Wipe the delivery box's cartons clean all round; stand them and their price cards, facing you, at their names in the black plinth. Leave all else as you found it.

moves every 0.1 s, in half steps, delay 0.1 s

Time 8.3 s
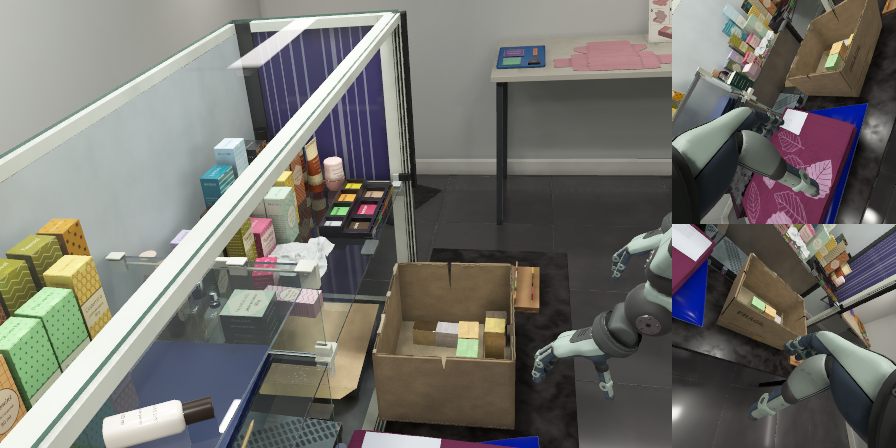C529 R622695512503600500424503565080t513490603i518589604m503590605r489590602e671585500 L574690447500600501578500438081t513510603i518411604m503411605r489410602e598585391

R494502472e490510505
R499500486500498502500e494506504
hold
hold
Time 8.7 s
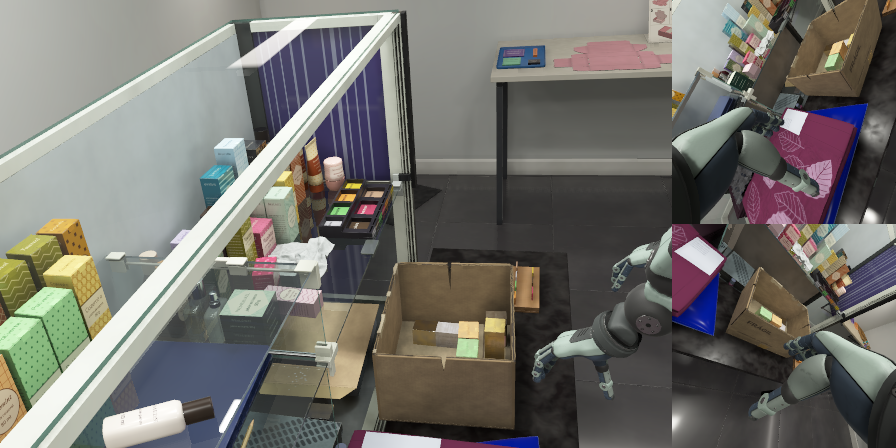C529 R621696506500600500422500562080t513490603i518589604m503590605r489590602e670586500 L573690447500600501578500438081t513510603i518411604m503411605r489410602e598585391

hold
hold
R504498500
hold
R504498500
hold
R504498500
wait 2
B503497502
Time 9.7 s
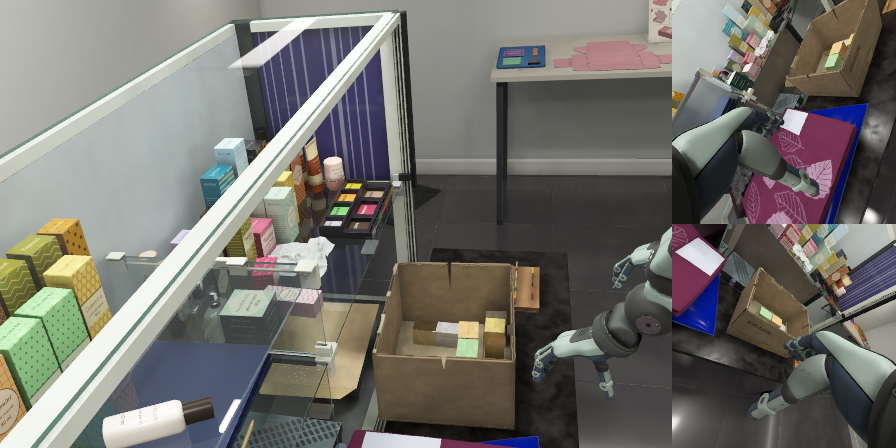C529 R621695506500600500422500562080t513490603i518589604m503590605r489590602e670585500 L574690447500600501578500438081t513510603i518411604m503411605r489410602e598585391

B509492505
B515487508
B519482511
B524478513
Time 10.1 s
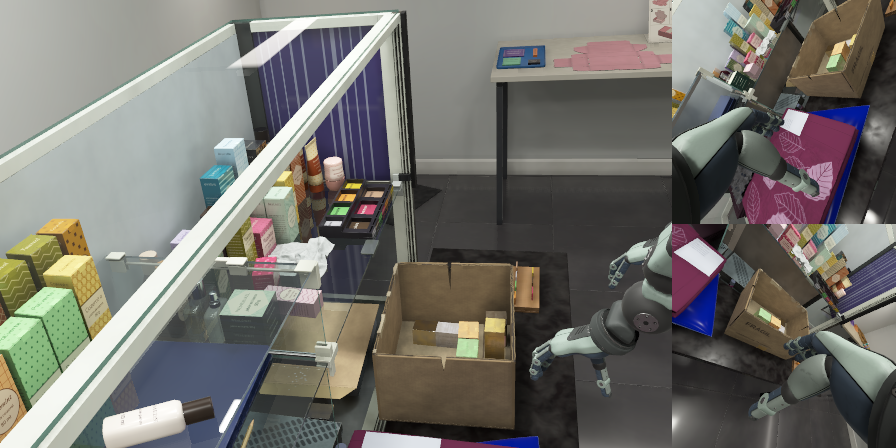C529 R619695511500600500421500561080t513490603i518589604m503590605r489590602e667586508 L572690451500600501580501439081t513510603i518411604m503411605r489410602e597585397

B529474516
B534470519
B538467521
B541464522
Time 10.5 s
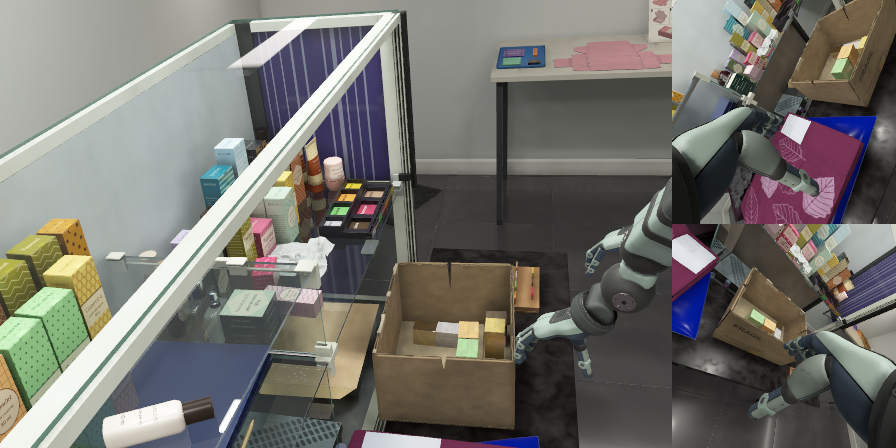C529 R611695525500600500417500556080t513490603i518589604m503590605r489590602e658586526 L568690463500600501583501444081t513510603i518411604m503411605r489410602e595585410

B545460524
B547458526
B549457527
B551455528
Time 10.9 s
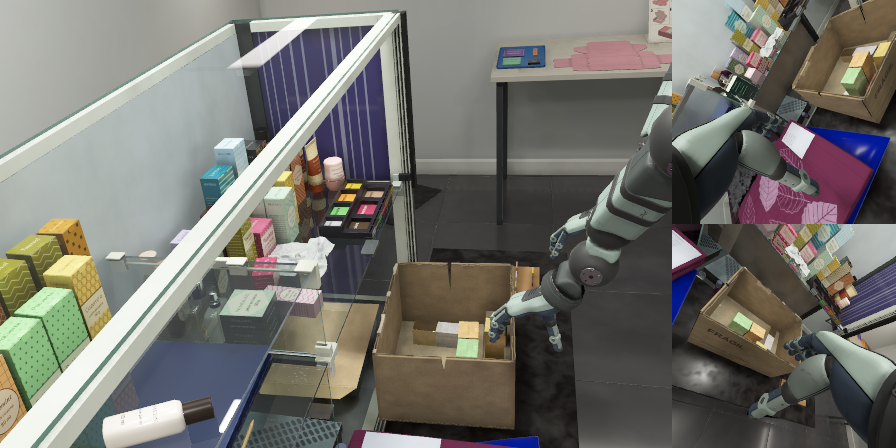C529 R598695545500600500413500550080t513490603i518589604m503590605r489590602e645586550 L560690480500600500587500450081t513510603i518411604m503411605r489410602e591585430

B553454529
B553454530
B553454529
B552454528
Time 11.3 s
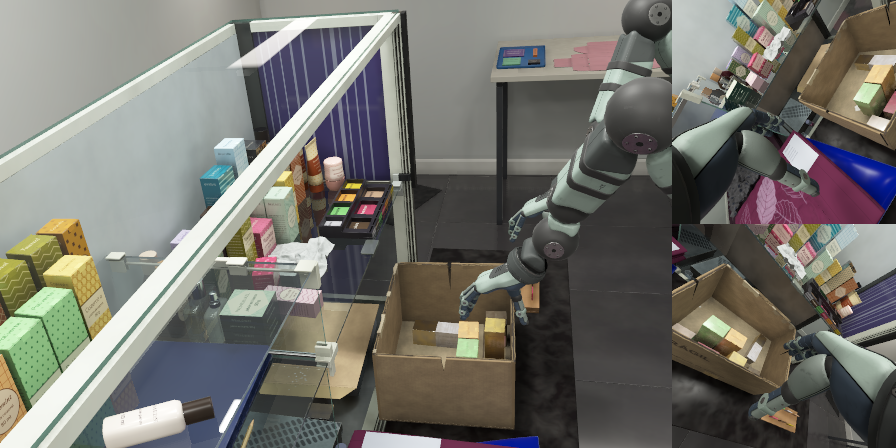C529 R581695567500600500409500542080t513490603i518589604m503590605r489590602e628585575 L549690498500600500591500458081t513510603i518411604m503411605r489410602e585585451

B551455528
B549457528
B547459526
B544461524
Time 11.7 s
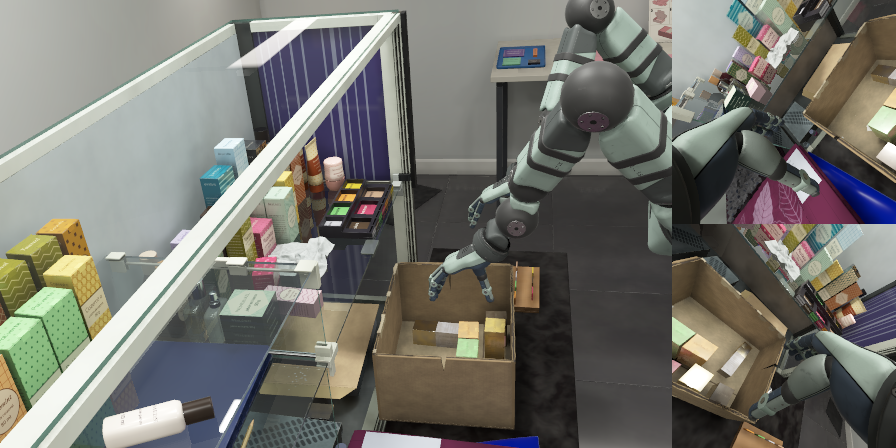C529 R563695586500600500406500534080t513490603i518589604m503590605r489590602e609585598 L537690515500600500594500466081t513510603i518411604m503411605r489410602e577585471

B541464522
B538467521
B533471519
B529475516
